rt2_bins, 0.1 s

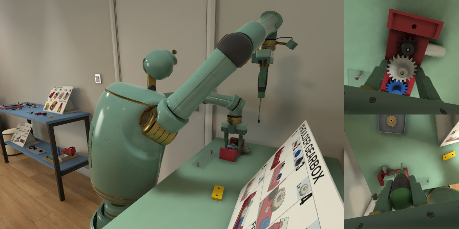R 546 -224 347, 0 0 -100, -76 -65 0, 29. L 527 -84 39, 0 1 -100, 62 -78 0, 53. Base. Camera -3 -829 399, 28 93 -22, 96 -30 -2

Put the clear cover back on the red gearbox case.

0 128 128 128 128 128 128 208 128 128 128 128 128 128 156 128 128 128
